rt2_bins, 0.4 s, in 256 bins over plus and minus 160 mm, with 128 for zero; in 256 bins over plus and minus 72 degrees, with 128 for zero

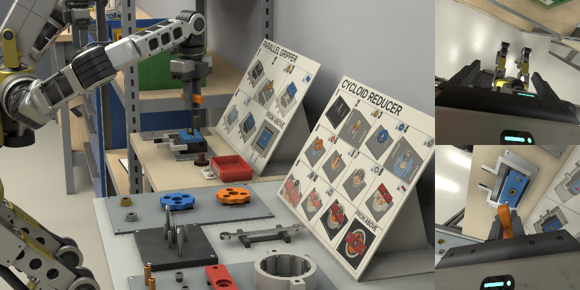R 435 -376 136, 0 0 -100, 88 47 0, 17. L 255 114 224, 0 0 -100, 0 -100 0, 110. Base. Camera -194 -2085 584, 36 89 -29, 92 -38 -1

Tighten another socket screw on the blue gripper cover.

0 128 128 128 128 128 123 254 128 128 128 128 128 128 0 128 128 128
